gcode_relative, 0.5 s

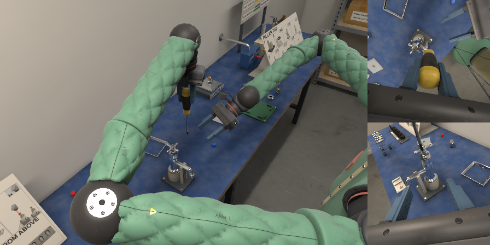R 640 3 200, 40 79 -47, 90 -45 1, 62. L 675 72 393, 0 1 -100, -92 -38 0, 28. Base. Camera 232 652 965, 45 -57 -68, -80 -60 -3

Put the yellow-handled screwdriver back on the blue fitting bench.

T1 G91 G1 X0.8 Y-4.4 Z-4.9 A3.8 B-1.4 C0.0 S62.3
T2 G91 G1 X-9.8 Y-26.4 Z-30.2 A-0.1 B0.0 C18.3 S18.4
